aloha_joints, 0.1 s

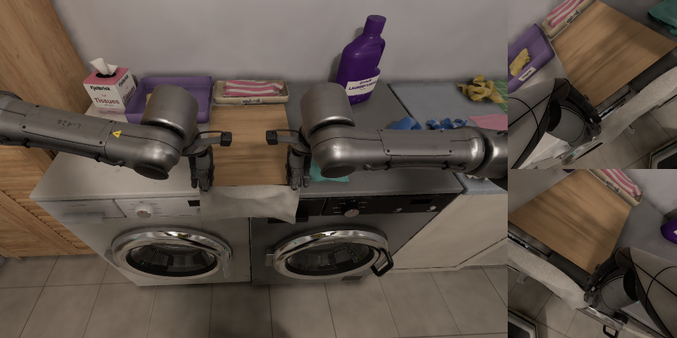R joints 62 49 -65 135 61 -97 93, 493 -99 83, -35 0 -94, 94 0 -35, 0, tips 19 50 132, 26 62 136, 6 60 134, -11 56 131. L joints 76 57 -83 137 63 -82 99, 490 117 83, -34 0 -94, -94 -1 34, 0, tips 18 -48 132, 25 -61 135, 6 -60 135, -11 -57 131. Torso joints 708. Base. Head 0 49. Camera 134 0 553, 66 0 -75, 0 -100 0
[1.333, 0.999, -1.444, 2.396, 1.096, -1.430, 1.732, 0.00, 0.018, -0.048, 0.132, 0.025, -0.061, 0.135, 0.006, -0.060, 0.135, -0.011, -0.057, 0.131, 1.084, 0.859, -1.132, 2.361, 1.058, -1.692, 1.629, 0.00, 0.019, 0.050, 0.132, 0.026, 0.062, 0.136, 0.006, 0.060, 0.134, -0.011, 0.056, 0.131, 0.708, 0.000, 0.000, 0.000, 0.000, 0.851]

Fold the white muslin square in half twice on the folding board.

[1.321, 0.983, -1.450, 2.348, 1.083, -1.413, 1.702, 0.00, 0.019, -0.062, 0.126, 0.023, -0.051, 0.131, 0.006, -0.056, 0.133, -0.011, -0.057, 0.131, 1.077, 0.850, -1.141, 2.313, 1.039, -1.669, 1.594, 0.00, 0.020, 0.063, 0.127, 0.023, 0.051, 0.132, 0.006, 0.057, 0.133, -0.011, 0.057, 0.131, 0.708, 0.000, 0.000, 0.000, 0.001, 0.852]
